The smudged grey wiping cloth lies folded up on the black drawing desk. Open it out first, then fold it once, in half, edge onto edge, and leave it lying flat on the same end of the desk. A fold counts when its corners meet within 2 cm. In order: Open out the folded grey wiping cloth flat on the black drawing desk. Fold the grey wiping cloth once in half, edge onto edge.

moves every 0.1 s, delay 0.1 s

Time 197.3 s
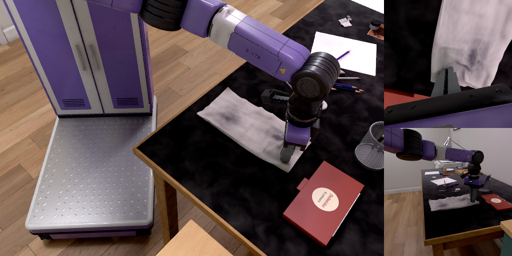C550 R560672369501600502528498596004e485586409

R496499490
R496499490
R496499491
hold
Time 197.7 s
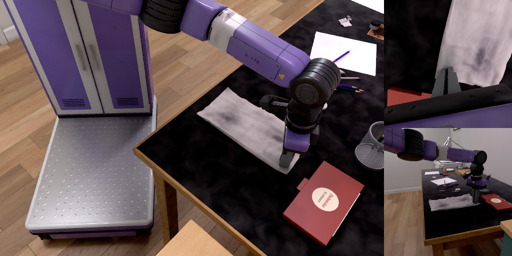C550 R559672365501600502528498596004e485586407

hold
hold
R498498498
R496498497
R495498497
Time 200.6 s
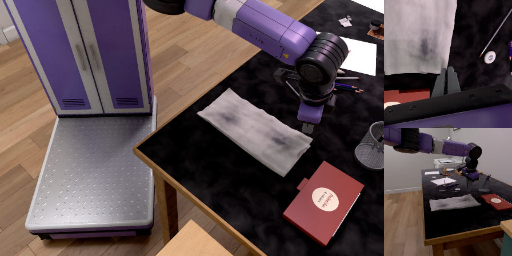C550 R576661384523595521538471588003e486579414

R501500502514511497500
R502500501514510497500
R502500501514510497500
R502501501513511497500
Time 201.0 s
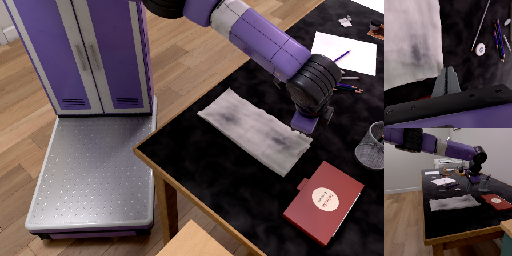C550 R577661385531589534549454575003e487579411

R503502501512511497500
R503507503508506498500
R503512503504502499500
R503513503
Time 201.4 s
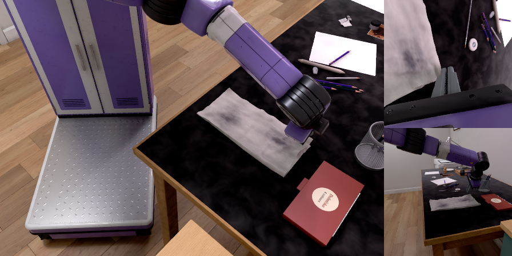C550 R578664386540581544556441558003e487580407

R502511502
R501508502
R501506501
R500503501
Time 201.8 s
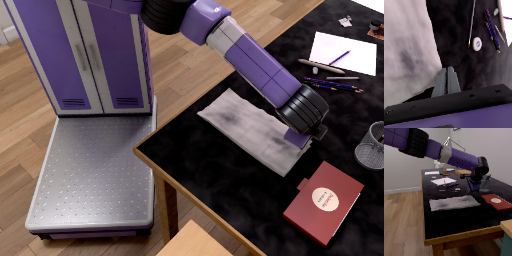C550 R580669386540580544556440558003e486583403

hold
hold
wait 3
R500499501
hold
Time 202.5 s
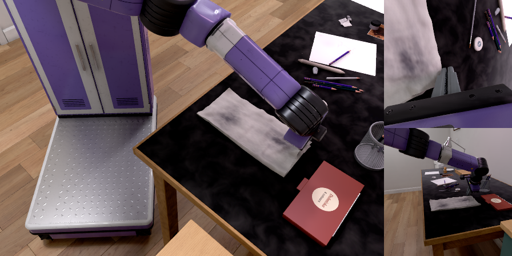C550 R580670386540580544556440558003e486584403

R499500500
R498500498
R497500497
R496500495
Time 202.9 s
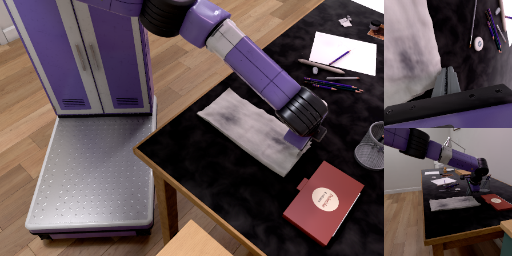C550 R580671386540580544556440558003e486584402

R496500496
hold
hold
hold
R499495500
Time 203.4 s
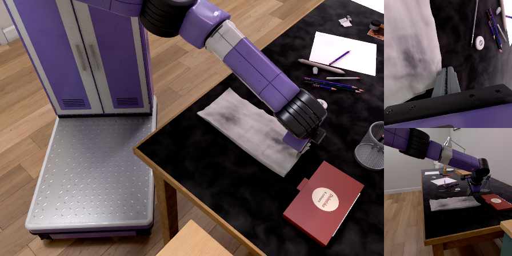C550 R579671385540580544556440557003e486584402

R499490501499500500540
R500486502498500501540
R501486502495501502540
R500489499491501504540
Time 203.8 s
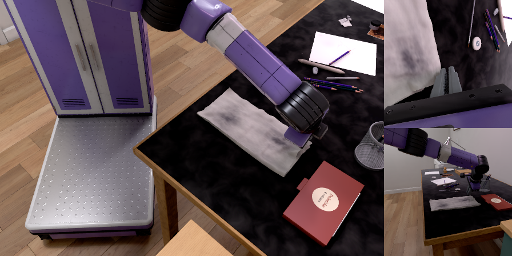C550 R579667385540581542557442559018e486582405

R498492500487501506521
R496494498485502506500
R496495498485502506500
R495496495485502507500
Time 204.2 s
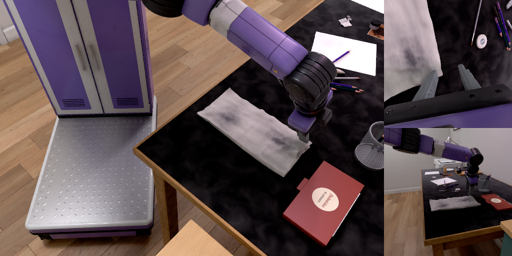C550 R579664385534590528561456566050e486580414

R493496495484502507500
R491496493484502506500
R490496492485502506500
R489497491485502507500
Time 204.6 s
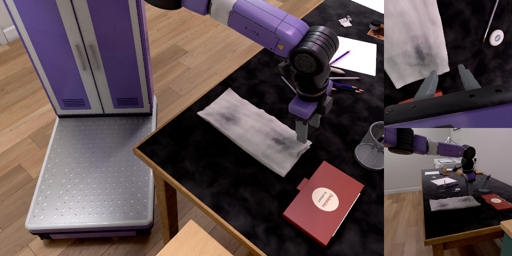C550 R575663382524597502567482572050e485580421

R489497492486502506500
R493498495491501503500
hold
R499498500
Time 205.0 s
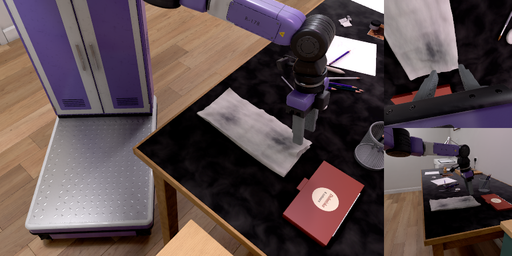C550 R572663379517598486570498572050e483582425

hold
R498497502500500501520
R494493508502500503500
R488487514505499505500
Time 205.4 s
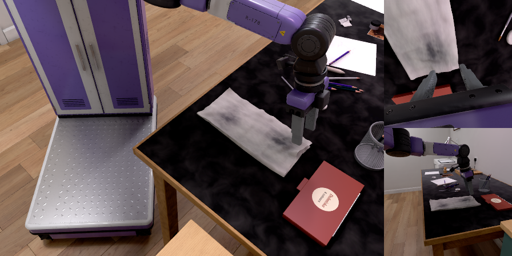C550 R572662379516598486569499572055e483582425

R483482519507498507500
R480480522507498508500
R477480527507498508500e498493513
R474481531506497508500e494499518
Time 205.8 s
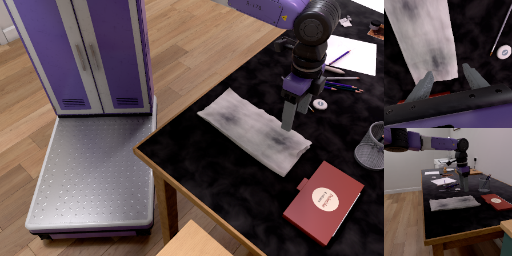C550 R565655388506600496568499574070e483577429

R472484532504496505500
R472486533502496502500
R472487533501495501500
R472488531500495501500
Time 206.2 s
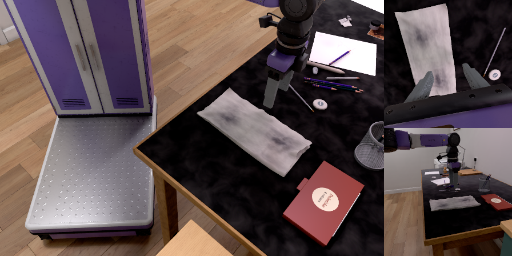C550 R553648403501600502563498577070e478577442

R474489529499496501500
R476491527500496501500
R478493526500496501500
R481495523500497501500
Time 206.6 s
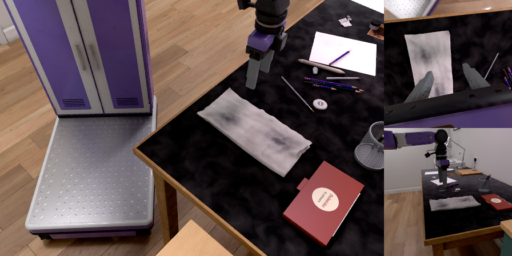C550 R543644415501600502558498581070e469577457

R488497514
hold
R499499500
hold
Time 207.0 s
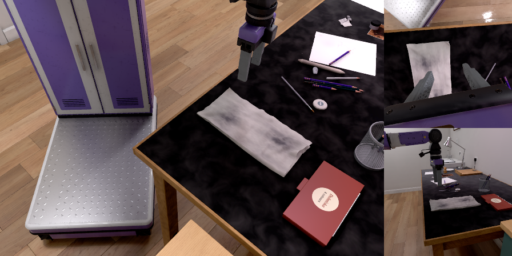C550 R539644420500600501556499583070e464578463

hold
hold
hold
hold
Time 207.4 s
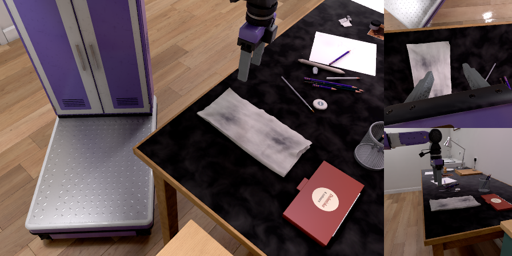C550 R539644421500600502556499583070e464578463

hold
hold
hold
hold
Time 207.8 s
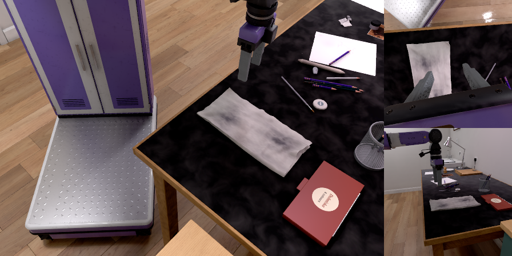C550 R539644420500600502556499583070e464578463

done
